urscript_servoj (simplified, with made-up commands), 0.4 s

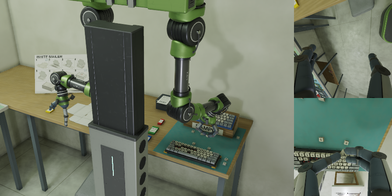R joints 19 -7 89 32 -102 61, 376 -273 890, 0 -5 -100, 20 -98 5, 9, tips 0 -13 129, 12 12 130, -12 13 131. L joints 91 -14 112 -13 -115 -18, 47 524 977, -4 36 -93, -27 -90 -33, 126, tips 0 75 145, 12 -74 147, -12 -74 147. Torso joints 833. Base. Camera -1126 -686 1933, 78 42 -47, 47 -88 0
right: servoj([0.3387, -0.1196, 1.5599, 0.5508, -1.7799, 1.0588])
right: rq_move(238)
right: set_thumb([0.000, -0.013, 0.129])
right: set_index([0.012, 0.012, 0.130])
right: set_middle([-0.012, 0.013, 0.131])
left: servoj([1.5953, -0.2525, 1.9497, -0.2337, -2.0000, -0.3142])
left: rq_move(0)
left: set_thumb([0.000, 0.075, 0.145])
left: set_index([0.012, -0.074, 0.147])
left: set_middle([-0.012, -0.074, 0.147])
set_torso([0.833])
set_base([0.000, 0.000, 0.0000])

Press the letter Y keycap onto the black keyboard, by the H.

right: servoj([0.2919, -0.3290, 1.7369, 0.6493, -1.4054, 1.5329])
right: rq_move(255)
right: set_thumb([0.000, -0.011, 0.128])
right: set_index([0.012, 0.010, 0.129])
right: set_middle([-0.012, 0.009, 0.129])
set_base([0.000, 0.000, 0.0001])
